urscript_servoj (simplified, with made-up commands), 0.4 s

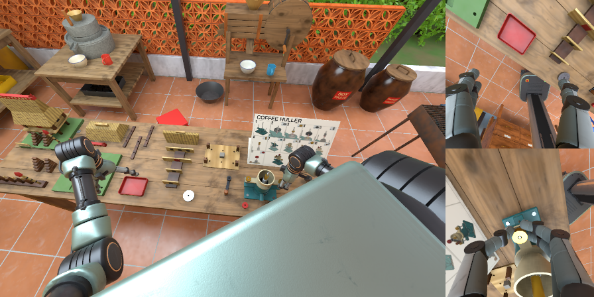R joints -28 41 101 38 -71 -123, 270 -427 892, -1 1 -100, -65 76 1, 13, tips 0 -17 145, 12 8 144, -12 17 146. L joints 24 0 79 0 -103 90, 545 236 1011, 0 0 -100, 0 -100 0, 126, tips 0 75 145, 12 -74 147, -12 -74 147. Torso joints 932. Base. Head -26 57. Camera 115 -32 1680, 48 -23 -84, -44 -90 0
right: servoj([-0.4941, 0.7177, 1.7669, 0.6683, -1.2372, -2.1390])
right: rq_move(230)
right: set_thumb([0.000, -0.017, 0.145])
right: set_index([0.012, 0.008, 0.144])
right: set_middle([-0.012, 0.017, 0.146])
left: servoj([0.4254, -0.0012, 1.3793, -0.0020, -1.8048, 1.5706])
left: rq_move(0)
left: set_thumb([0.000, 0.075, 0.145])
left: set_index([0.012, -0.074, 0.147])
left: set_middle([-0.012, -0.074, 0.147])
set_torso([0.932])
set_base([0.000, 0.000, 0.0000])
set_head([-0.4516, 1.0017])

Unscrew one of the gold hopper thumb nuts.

right: servoj([-0.4986, 0.7193, 1.7745, 0.6679, -1.2375, -2.1336])
right: rq_move(255)
right: set_thumb([0.000, 0.007, 0.134])
right: set_index([0.012, -0.004, 0.139])
right: set_middle([-0.012, -0.006, 0.136])
left: servoj([0.4243, 0.0007, 1.3808, 0.0004, -1.8050, 1.5704])
